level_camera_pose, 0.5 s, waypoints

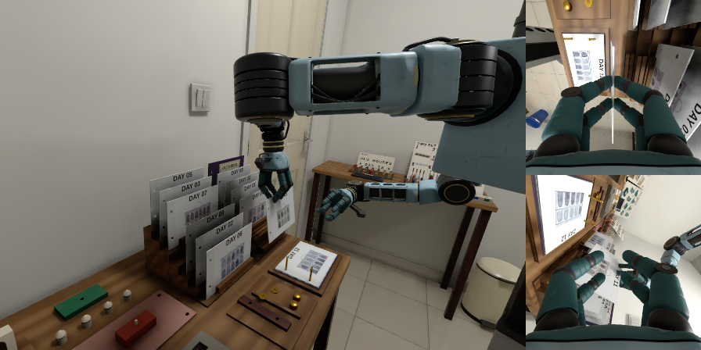R 234 318 746, -67 8 -74, 26 -91 -33, 23, tips 18 -20 131, 19 20 131, -19 19 131, -19 -20 131. L 60 265 689, 14 99 -8, -85 16 50, 0, tips 18 5 129, 19 -6 130, -19 -6 130, -19 5 130. Base. Camera 454, 2 28 96, 100 -8 0
R558580437433508426526409467023t500500500i500500500m500500500r500500500 L515566422514599492415516550000t500500500i500500500m500500500r500500500 B500500500

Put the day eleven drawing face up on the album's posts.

R559569438437490423549418470023t500501500r500501500 L525562413558574465436567538000t500473480i500540464m500540463r500461464
